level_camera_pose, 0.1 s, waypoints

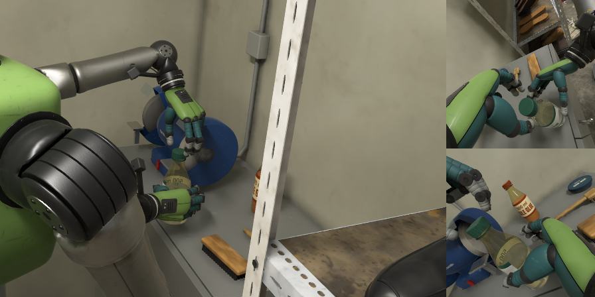R -43 665 1262, -4 25 97, 100 0 4, 86, tips 15 -2 125, 21 98 126, 4 101 125, -12 99 122, -28 99 105. L -44 556 1283, 0 100 0, -71 0 70, 54, tips 15 -12 124, 23 -81 125, 6 -82 125, -10 -40 66, -21 -39 60. Camera 762, 4 40 92, 99 -11 0
R489666566496525597600500504086t500500500i500500500m500500500r500500500l500500500 L489639571500600500429500570054t500500500i500500500m500500500r500500500l500500500

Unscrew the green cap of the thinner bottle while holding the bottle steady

R489667572496526596600499504080t500503499i500495500m500493500r500494500l500498501 L489642571500600500429500570054m500501500l501500500
